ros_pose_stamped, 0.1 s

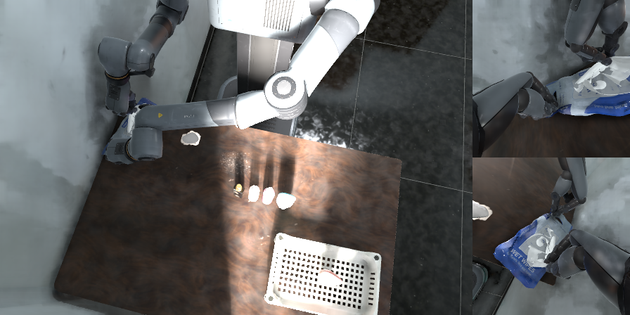R 338 -344 51, -30 -1 -95, 94 -17 -30, 0, tips 14 42 123, 24 52 125, 6 49 126, -13 48 121. L 487 -305 41, -7 -3 -100, -10 100 -2, 0, tips 16 -46 123, 24 -52 125, 6 -46 124, -14 -43 56. Camera 762 92 1019, -33 -8 -94, -23 97 0
right_pose: {position: {x: 0.3380, y: -0.3437, z: 0.0506}, orientation: {x: -0.756, y: -0.637, z: 0.120, w: 0.095}}
right_gripper: {position: 0.0000}
right_thumb: {thumb_x: 0.0138, thumb_y: 0.0419, thumb_z: 0.1231}
right_index: {index_x: 0.0239, index_y: 0.0515, index_z: 0.1253}
right_middle: {middle_x: 0.0056, middle_y: 0.0486, middle_z: 0.1255}
right_ring: {ring_x: -0.0126, ring_y: 0.0479, ring_z: 0.1207}
left_pose: {position: {x: 0.4875, y: -0.3054, z: 0.0408}, orientation: {x: 0.048, y: -0.998, z: 0.012, w: 0.035}}
left_gripper: {position: 0.0000}
left_thumb: {thumb_x: 0.0162, thumb_y: -0.0460, thumb_z: 0.1225}
left_index: {index_x: 0.0239, index_y: -0.0519, index_z: 0.1253}
left_middle: {middle_x: 0.0056, middle_y: -0.0458, middle_z: 0.1236}
left_ring: {ring_x: -0.0136, ring_y: -0.0427, ring_z: 0.0561}

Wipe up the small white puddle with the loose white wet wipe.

right_pose: {position: {x: 0.3365, y: -0.3438, z: 0.0504}, orientation: {x: -0.756, y: -0.636, z: 0.121, w: 0.096}}
right_thumb: {thumb_x: 0.0220, thumb_y: 0.0758, thumb_z: 0.1052}
right_index: {index_x: 0.0219, index_y: 0.0279, index_z: 0.1144}
right_middle: {middle_x: 0.0056, middle_y: 0.0373, middle_z: 0.1188}
right_ring: {ring_x: -0.0130, ring_y: 0.0478, ring_z: 0.1207}
left_pose: {position: {x: 0.4901, y: -0.3041, z: 0.0409}, orientation: {x: 0.050, y: -0.998, z: 0.012, w: 0.032}}
left_thumb: {thumb_x: 0.0216, thumb_y: -0.0778, thumb_z: 0.1042}
left_index: {index_x: 0.0218, index_y: -0.0316, index_z: 0.1160}
left_middle: {middle_x: 0.0056, middle_y: -0.0313, middle_z: 0.1140}
left_ring: {ring_x: -0.0135, ring_y: -0.0428, ring_z: 0.0560}
